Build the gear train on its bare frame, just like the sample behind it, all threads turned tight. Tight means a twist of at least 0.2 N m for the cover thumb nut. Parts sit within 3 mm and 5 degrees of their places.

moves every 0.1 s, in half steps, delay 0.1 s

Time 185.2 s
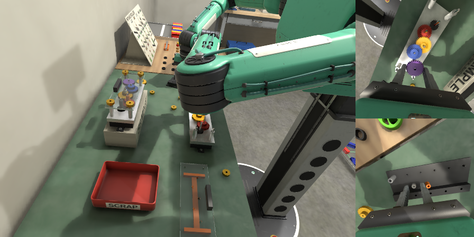C538 R520631500500600500595500469031e573533563 L533610428502600497405501469047e518547338

hold
hold
L502498498
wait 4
L500498498
hold
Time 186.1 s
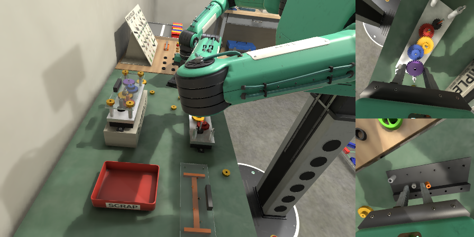C538 R520631500500600500595500469031e573533563 L534612429502600497405501469047e518549339

hold
hold
L502504500
L500508502
L500512502
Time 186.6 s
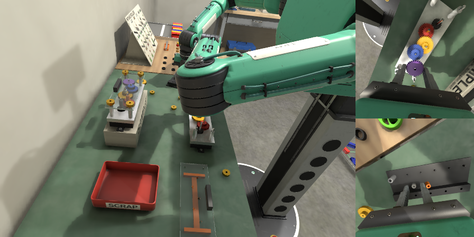C538 R520631500500600500595500469031e573533563 L533613429502600497405501469047e518549339

L500510502
L502506500
hold
L502502498
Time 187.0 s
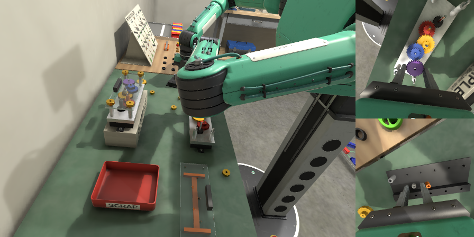C538 R520631500500600500595500469031e573533563 L533615430502600497405501469047e519550340

L502504498
L502506498
L502506498
L502506500
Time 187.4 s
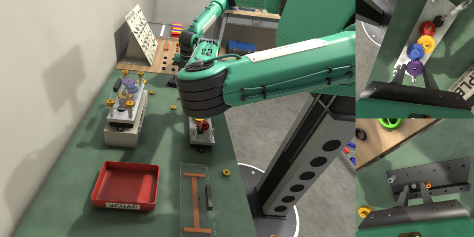C538 R520631500500600500595500469031e573533563 L533616430502600497405501469047e519551339

L502506500
L502504498
hold
hold
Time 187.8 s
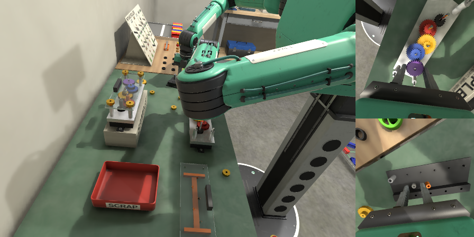C538 R520631500500600500595500469031e573533563 L533618430502600497405501469047e519552340

hold
hold
L502500498
L502502498
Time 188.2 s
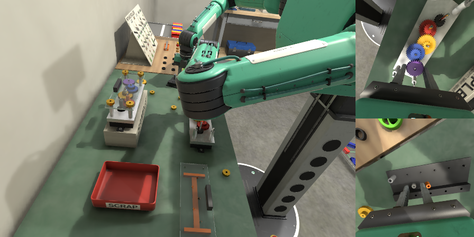C538 R520631500500600500595500469031e573533563 L533618430502600497405501469047e519552340

L502504498
L502506498
L502506498
L502506500
